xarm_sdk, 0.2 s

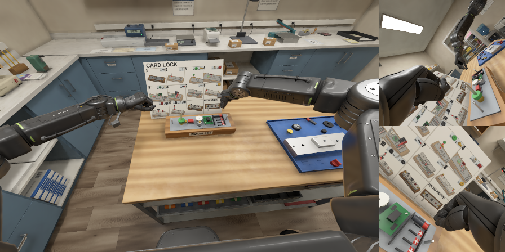R 632 -220 125, 0 0 -100, 100 1 0, 0, tips 12 37 104, 20 41 105, 5 42 105, -9 36 48, -18 35 44. L 596 113 171, 29 -62 -73, -24 69 -68, 0, tips 29 -54 85, 17 -35 54, 4 -34 54, -8 -32 49, -19 -32 46. Base. Head -5 48. Camera 133 -6 551, 66 -6 -75, -9 -100 0
right.set_servo_cartesian([632.0, -219.6, 125.0, 179.9, 0.1, 90.5])
right.set_gripper_position(0)
right.move_thumb(12.1, 36.6, 104.1)
right.move_index(19.7, 40.8, 105.1)
right.move_middle(5.2, 42.3, 105.1)
right.move_ring(-8.6, 35.9, 48.1)
right.move_little(-18.0, 34.9, 43.6)
left.set_servo_cartesian([596.2, 112.6, 171.0, -137.0, 3.0, -157.9])
left.set_gripper_position(0)
left.move_thumb(29.4, -54.5, 85.5)
left.move_index(16.9, -34.7, 53.6)
left.move_middle(4.4, -34.0, 53.7)
left.move_ring(-8.2, -31.8, 49.2)
left.move_little(-18.7, -31.7, 46.0)
base.move(0.0, 0.0, 0.0)
head.move(-4.9, 48.0)

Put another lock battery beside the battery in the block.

right.set_servo_cartesian([632.0, -219.4, 125.1, 179.9, 0.0, 90.5])
right.move_thumb(13.7, 44.8, 101.2)
right.move_index(18.4, 36.9, 104.1)
right.move_middle(4.9, 39.1, 103.6)
right.move_ring(-9.1, 36.3, 47.4)
right.move_little(-18.0, 35.1, 43.5)
left.set_servo_cartesian([596.3, 122.2, 170.2, -137.0, 3.0, -157.9])
left.move_thumb(29.0, -55.2, 85.4)
left.move_index(16.9, -34.7, 53.4)
left.move_middle(4.4, -34.0, 53.6)
left.move_ring(-8.4, -32.0, 49.7)
left.move_little(-18.3, -31.2, 45.9)
base.move(0.0, -6.5, 0.0)
